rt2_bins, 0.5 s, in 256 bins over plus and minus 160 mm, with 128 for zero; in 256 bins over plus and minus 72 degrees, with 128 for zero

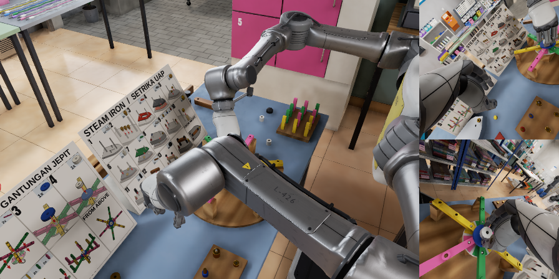R 499 209 120, 0 -1 -100, -60 80 -1, 24, tips 15 28 134, 25 69 135, 7 67 135, -11 44 70. L 484 533 244, 0 0 -100, -92 40 0, 32, tips 15 -27 134, 25 -75 135, 7 -75 135, -11 -44 71. Base. Camera 204 849 804, 38 -65 -66, -87 -48 -2

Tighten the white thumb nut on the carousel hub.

0 129 128 128 128 127 70 236 128 130 127 128 125 127 127 126 127 128 128 125 128 128 128 128 128 128 176 128 128 128 128 128 128 128 128 128 128 128 128 128 128 128
